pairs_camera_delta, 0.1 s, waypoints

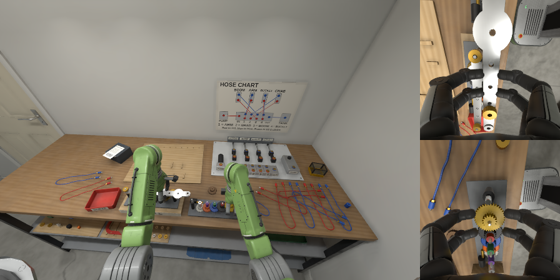R 102 324 728, 0 77 63, -8 63 -77, 44, tips 19 -30 131, 18 30 130, -18 29 130, -18 -29 130. L -221 253 680, -1 77 64, -2 63 -77, 18, tips 18 18 129, 18 -16 130, -18 -16 130, -18 17 130. Base. Camera 778, 0 -77 -63

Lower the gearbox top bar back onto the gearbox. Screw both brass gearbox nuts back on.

R: position x=+0 y=-24 z=-19 rotation rx=-0.1 ry=+0.0 rz=+0.0 grip=+5 thumb thumb_x=+0 thumb_y=-3 thumb_z=+0 index index_x=+0 index_y=+1 index_z=+0 middle middle_x=+0 middle_y=+3 middle_z=+0 ring ring_x=+0 ring_y=-2 ring_z=+0 | L: position x=+46 y=+10 z=-1 rotation rx=-0.2 ry=+0.0 rz=-0.4 grip=-15 thumb thumb_x=+0 thumb_y=-12 thumb_z=-7 index index_x=-6 index_y=+21 index_z=-13 middle middle_x=-7 middle_y=+21 middle_z=-13 ring ring_x=-7 ring_y=-21 ring_z=-12 | base forward=+0 left=+0 turn_left=+0.0
